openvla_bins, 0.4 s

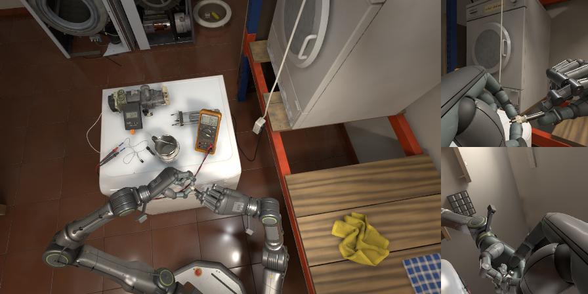R -67 173 853, -82 -30 49, -50 -7 -86, 8, tips 18 37 148, 18 74 149, 7 52 88, -12 48 79, -26 46 71. L -100 147 887, 80 24 55, -40 89 20, 2, tips 22 -41 128, 22 -66 130, 8 -54 74, -12 -51 66, -26 -50 60. Camera 965, 1 -38 -93

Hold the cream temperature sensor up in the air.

128 128 128 128 128 128 18 128 128 128 128 128 128 128 128 128 128 128 128 128 128 128 146 141 116 128 128 130 0 128 126 127 129 130 126 128 128 128 128 128 128 128 128 128
